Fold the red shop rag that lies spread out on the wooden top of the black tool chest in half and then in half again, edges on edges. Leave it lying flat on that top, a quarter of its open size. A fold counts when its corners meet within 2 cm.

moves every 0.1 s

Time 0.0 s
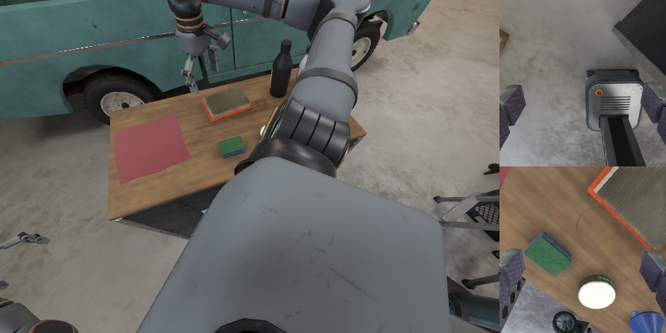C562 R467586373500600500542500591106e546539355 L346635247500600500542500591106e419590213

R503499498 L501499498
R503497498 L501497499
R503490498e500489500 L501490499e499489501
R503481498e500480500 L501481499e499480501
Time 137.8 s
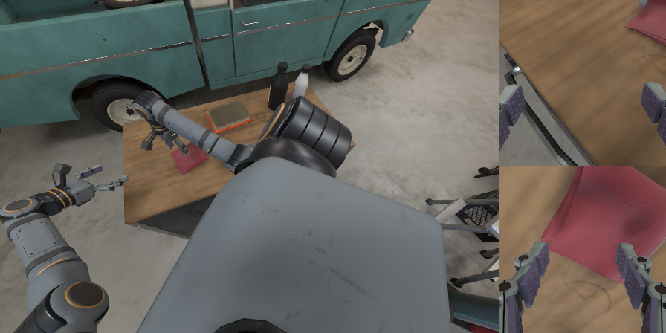C562 R427645348498600500588502452066e499613315 L378638318529555579594499466106e427590226

R505501505503476499507
R505501505503476499500
R505501505503476498507
R505501505503476498500
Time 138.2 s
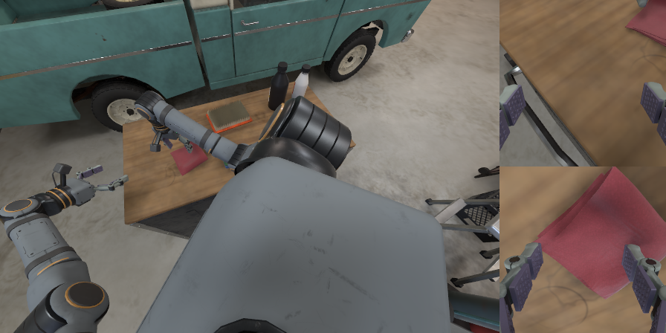C562 R429646351500600504598501481079e499614315 L378638318529555579594499466106e427590226

R505501505502476498506
R504501505502476498500
R504500505503476499506
R505500505503476499500
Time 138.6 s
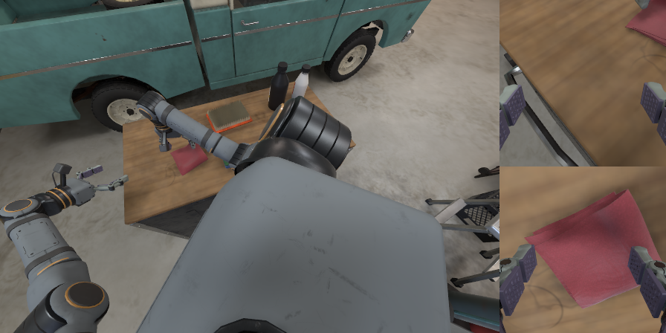C562 R430646353500600506600499504088e500614316 L378638318529555579594499466106e427590226

R505500505503476499507
R505500506503476498500
R505501506503476498507
R504501506503476498500
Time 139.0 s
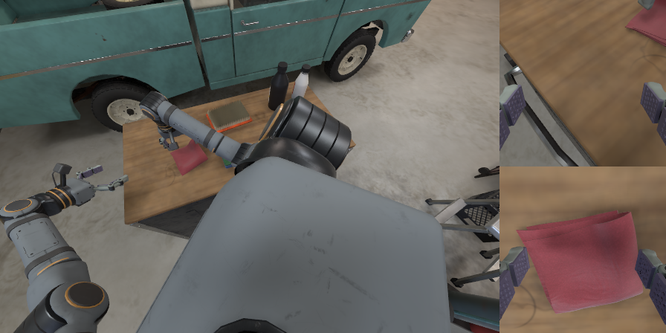C562 R431647355500600509595497531099e502614316 L378638318529555579594499466106e427590226

R504501505503476499505
R504500504503478499500
R504500503502481499500
R503500502501487499500
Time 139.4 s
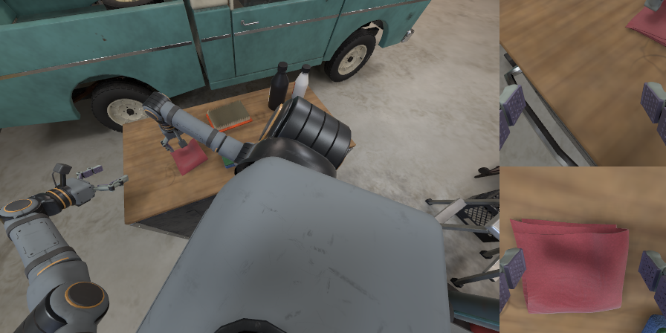C562 R432647357499599512584495554104e504614317 L378638318529555579594499466106e427590226

hold
hold
hold
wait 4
R500499500
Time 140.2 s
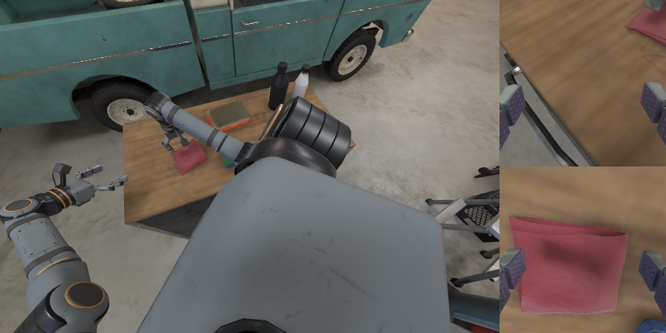C562 R433648357499599512581494559104e504614317 L378638318529555579594499466106e427590226

hold
hold
hold
hold
R501505499
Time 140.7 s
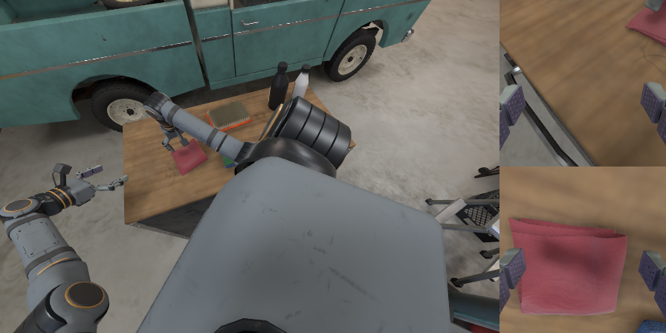C562 R432648358499599512581494559104e504614318 L378638318529555579594499466106e427590226

R501511499499500499500
R501517498
R501517498498500499500
R501515498
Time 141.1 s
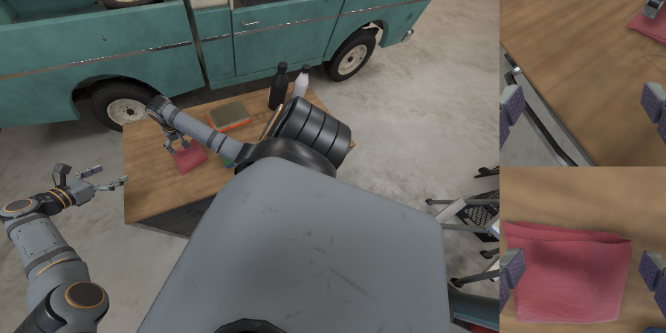C562 R432652358500599510581494559104e504614317 L378638318529555579594499466106e427590226

R501512499499500499500
R501509499
R501506499
R501504498
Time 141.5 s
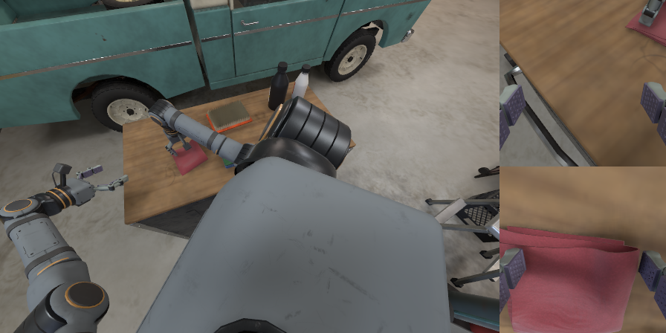C562 R432656358501600509581494559104e504614316 L378638318529555579594499466106e427590226

R501503498
R501502498
hold
hold
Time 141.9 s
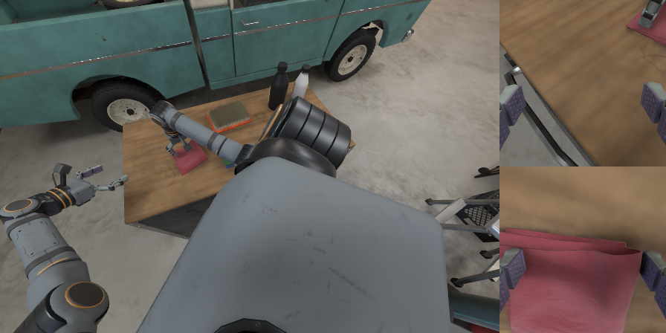C562 R432657358500600509581494559105e504615316 L378638318529555579594499466106e427590226

hold
R500499498500500500496
R499498498500500499492
R499497497501500499500
R498496497501500499489
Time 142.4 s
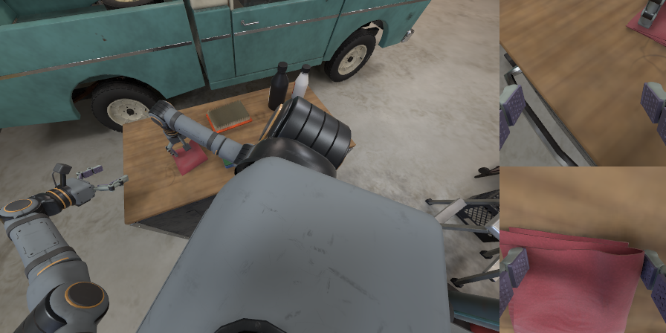C562 R432657357500600509581494559099e503615316 L378638318529555579594499466106e427590226

R499497497
R499498497501500499494
hold
R500498498501500499494
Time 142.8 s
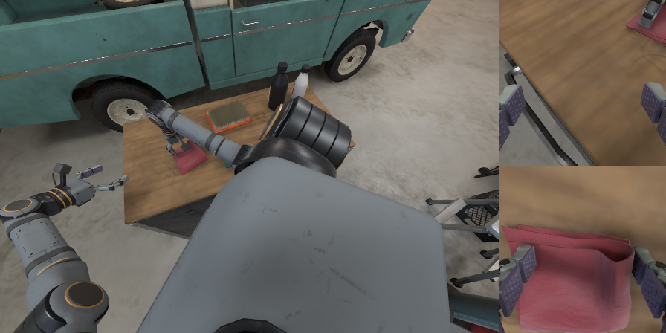C562 R431655357500600509581494559089e503615316 L378638318529555579594499466106e427590226

R499498497
R499499497501500498495
R499499497
R499499497
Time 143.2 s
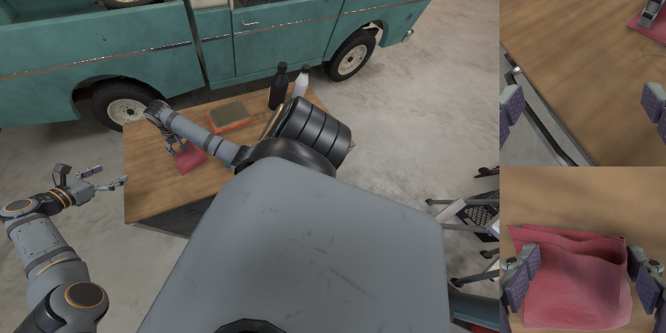C562 R430655356501600510581493559081e501615315 L378638318529555579594499466106e427590227

hold
hold
R501499499501500500497
R501499499501500500509
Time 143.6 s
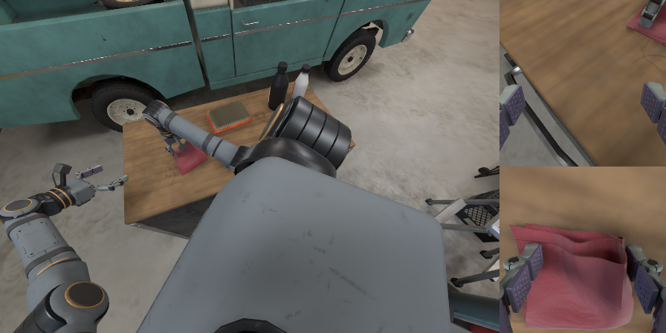C562 R430654355501600510581493559079e501615314 L378638318529555579594499466106e427590226

hold
hold
hold
hold
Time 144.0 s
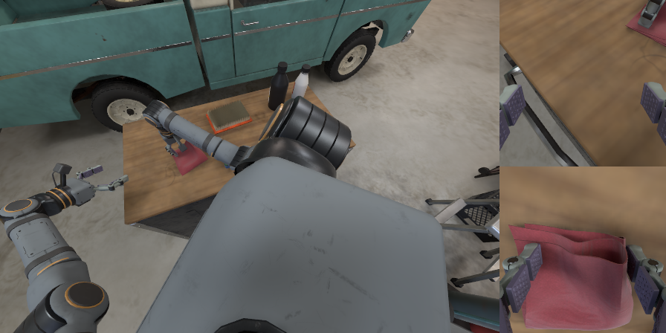C562 R430654356501599510581493559081e501615314 L378638318529555579594499466106e427590226

R500498498502500497495
R499496497504500494490
R497494496506500491500
R496493495507501490490
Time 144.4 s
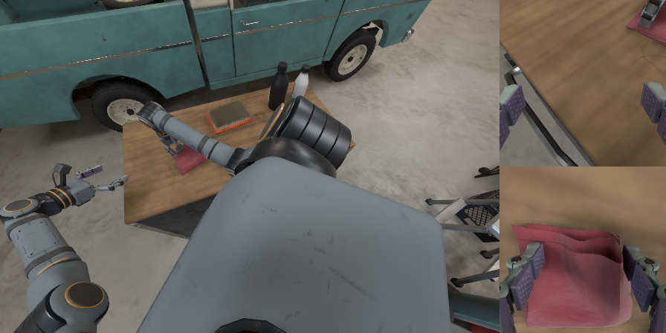C562 R429653355507599514580486558072e497614312 L378638318529555579594499466106e427590226

R496493495509501488500
R496494495509501488497
R497496496507500491500
hold
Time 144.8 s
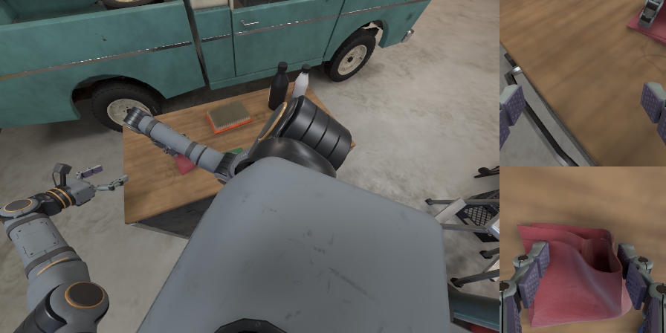C562 R428652354519596522578472556068e490613307 L378638318529555579594499466106e427590227

hold
hold
hold
R501499499
R500499498
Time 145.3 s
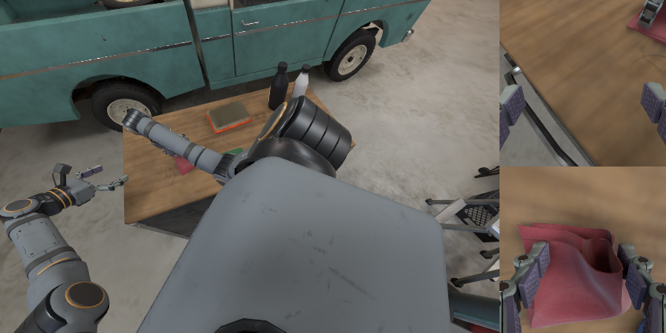C562 R428652354519595523578471556068e489613306 L378638318529555579594499466106e427590226

R498500497
R495500496
R494501495499500502500
R493501495498500503500
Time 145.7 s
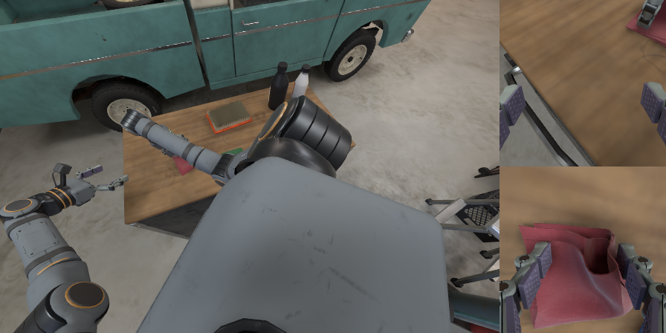C562 R426652353519596523578471556068e488613306 L378638318529555579594499466106e427590226

R494501495497500504500
R494501495496500505500
R494501495496500506500
R494502495495500507500
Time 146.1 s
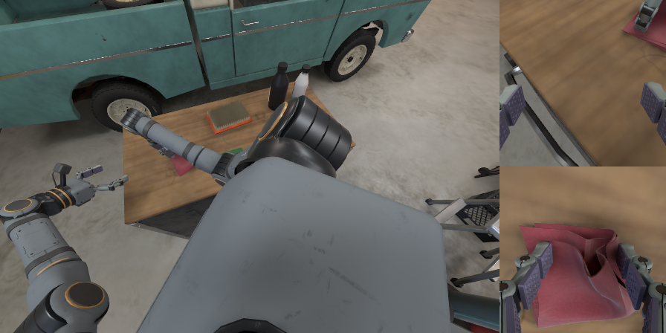C562 R424653352514597519579477557067e489613306 L378638318529555579594499466106e427590226

R494502495495500507500
R494502496495500507500
R494502496495499508500
R495502496495499507500
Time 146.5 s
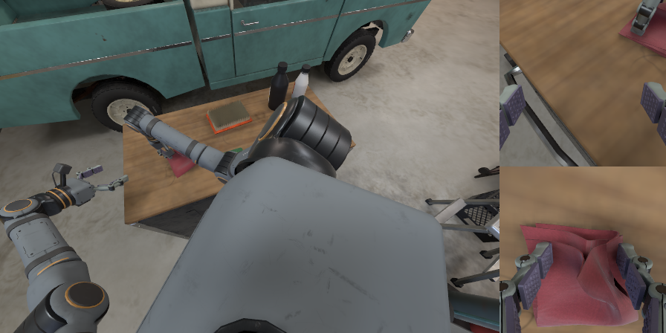C562 R422653351508599514580486558067e490613308 L378638318529555579594499466106e427590226

hold
hold
hold
hold
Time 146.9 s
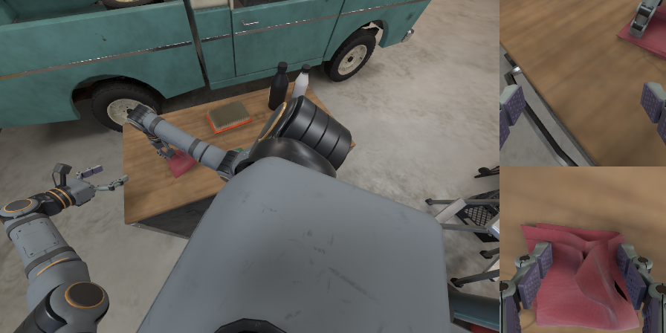C562 R421654350502599510580492559068e492613309 L378638318529555579594499466106e427590226

R501501499499500502500
R501502499497500505500
R502503500495500507500
R502502500495500507504
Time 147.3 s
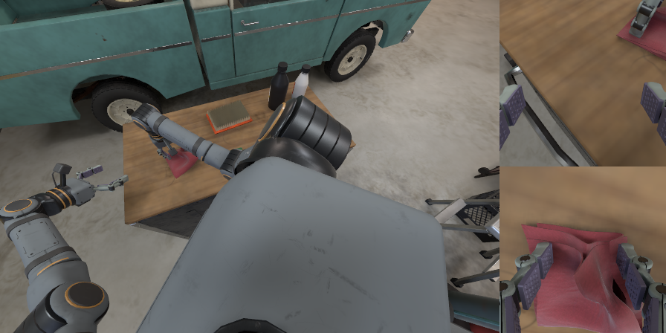C562 R421654351497600507581498559068e494614310 L378638318529555579594499466106e427590227

R503502501496500505500
R503502501498500503508
R503503501
R502501501500500500504
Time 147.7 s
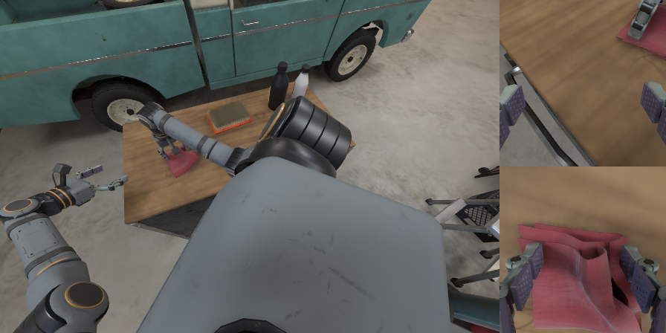C562 R422655351494600504581502559078e497614312 L378638318529555579594499466106e427590226

R503501501
R503501501500500500504
R504501501
R503501501
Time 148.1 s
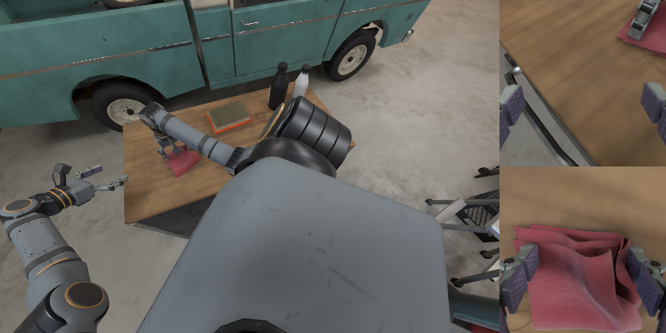C562 R423656352494600504581502559084e498614313 L378638318529555579594499466106e427590226

hold
hold
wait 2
R501497499
R502492499501500499503
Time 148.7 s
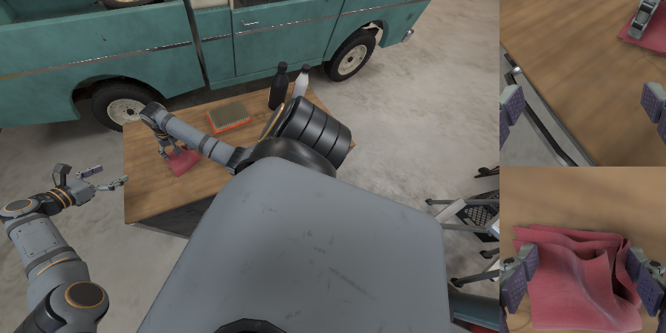C562 R423656352494600504581502559084e498614313 L378638318529555579594499466106e427590227

R502485500502500500500
R502478500502500500507
R502472501503497501500
R503469501503494500500
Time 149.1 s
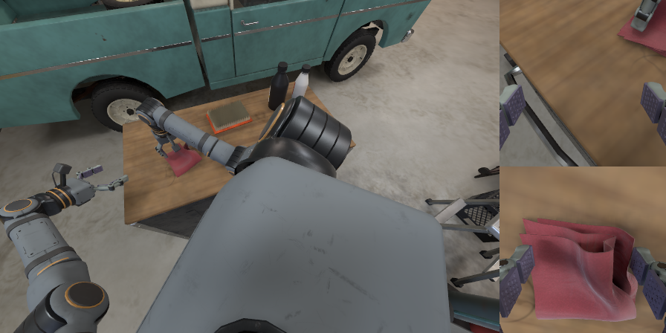C562 R423650352494600506580501560091e498614314 L378638318529555579594499466106e427590226

R503474503503488500500
R502483505502482500504
R502491506501478499500
R502496506500476499500
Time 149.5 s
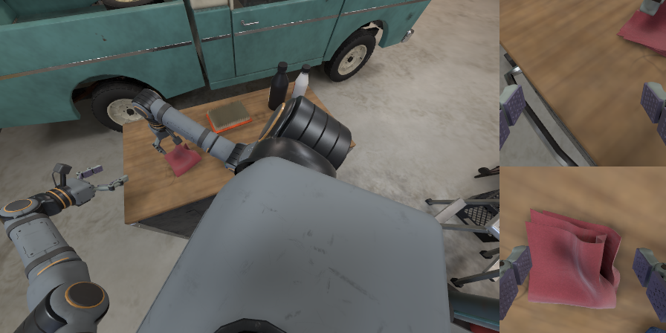C562 R424644354493599508569499572095e498613316 L378638318529555579594499466106e427590226

R502498506500475499500
R502499505499475499500
R502498506500475499500
R502498506500476500503
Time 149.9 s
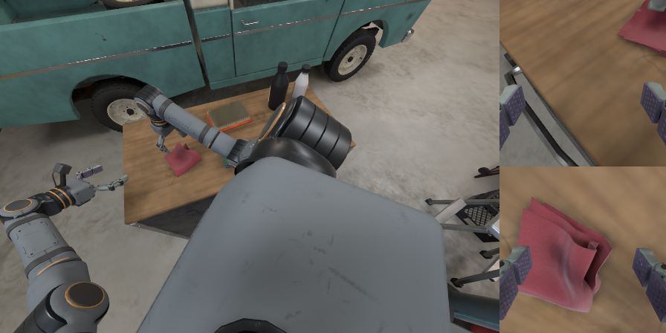C562 R424644356493600505546499589095e499612319 L378638318529555579594499466106e427590226

R502499506500476500500
R502499505500476500505
R502499505500475500500
R501499505500475500500
